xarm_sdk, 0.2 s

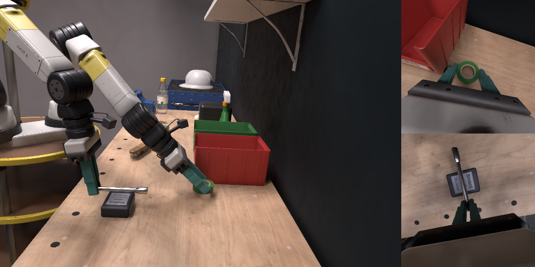R 687 -65 58, 12 12 -99, 71 -71 0, 10. L 816 207 36, 44 55 -71, 78 -63 0, 60. Camera 1336 -398 431, -64 71 -29, 73 68 7
right.set_servo_cartesian([687.1, -65.4, 58.4, -179.8, -9.7, 45.1])
right.set_gripper_position(80)
left.set_servo_cartesian([815.8, 207.4, 36.3, -179.9, -44.9, 50.8])
left.set_gripper_position(464)

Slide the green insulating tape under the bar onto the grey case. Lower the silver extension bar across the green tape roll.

right.set_servo_cartesian([687.4, -69.3, 92.9, -179.8, -9.9, 45.1])
right.set_gripper_position(0)
left.set_servo_cartesian([816.7, 202.9, 58.5, -179.7, -44.9, 43.0])
left.set_gripper_position(390)
